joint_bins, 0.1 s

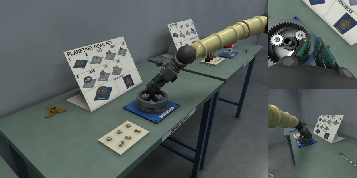R joints 120 53 57 119 71 43 48, 770 -172 76, 57 29 -77, 46 -89 1, 17. Torso joints 539. Base. Camera 292 634 530, 53 -72 -44, -81 -59 0

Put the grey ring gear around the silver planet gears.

127 128 127 128 125 127 130 0 128 128 128 128
